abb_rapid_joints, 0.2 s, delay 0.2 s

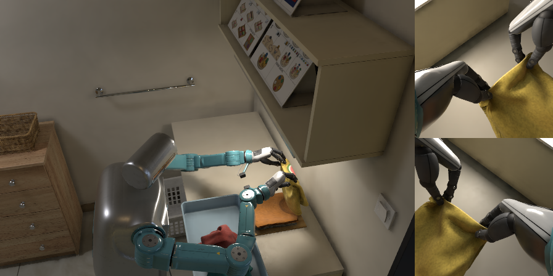R joints 92 18 -84 92 -18 -58 91, 708 24 266, 85 23 -47, 46 12 88, 3, tips 15 35 125, 20 53 126, 4 52 127. L joints 60 31 -37 104 -3 -37 49, 707 144 269, 85 -22 -47, -46 12 -88, 0, tips 15 -36 125, 20 -52 126, 4 -51 126. Torso joints 208. Base. Camera 186 -1074 1378, 12 79 -60, 98 -17 -3
T_ROB_R: MoveAbsJ [92.1,17.9,-83.5,91.7,-18.2,-57.8,91.4], vmax, fine, tool0;
T_ROB_R: g_MoveTo 2.8;
T_ROB_R: Set_thumb [14.9,34.7,125.2];
T_ROB_R: Set_index [20.2,53.0,126.3];
T_ROB_R: Set_middle [4.0,52.1,126.7];
T_ROB_L: MoveAbsJ [59.9,30.5,-36.8,104.3,-3.4,-37.1,48.6], vmax, fine, tool0;
T_ROB_L: g_MoveTo 0.2;
T_ROB_L: Set_thumb [15.3,-36.2,125.4];
T_ROB_L: Set_index [20.2,-52.1,126.1];
T_ROB_L: Set_middle [4.5,-50.8,126.2];
Set_torso [207.9];
Set_base [0.0,0.0,0.0];

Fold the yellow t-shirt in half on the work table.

T_ROB_R: MoveAbsJ [92.1,17.6,-83.6,91.5,-18.2,-57.9,91.4], vmax, fine, tool0;
T_ROB_R: g_MoveTo 0.0;
T_ROB_R: Set_thumb [16.5,55.3,118.2];
T_ROB_R: Set_index [19.9,38.6,120.9];
T_ROB_R: Set_middle [4.7,43.4,122.2];
T_ROB_L: MoveAbsJ [59.7,30.7,-36.7,104.3,-3.4,-36.9,48.7], vmax, fine, tool0;
T_ROB_L: g_MoveTo 0.0;
T_ROB_L: Set_thumb [16.8,-56.4,118.4];
T_ROB_L: Set_index [19.5,-37.6,121.1];
T_ROB_L: Set_middle [4.1,-44.3,122.8];
Set_base [0.0,6.1,0.0];
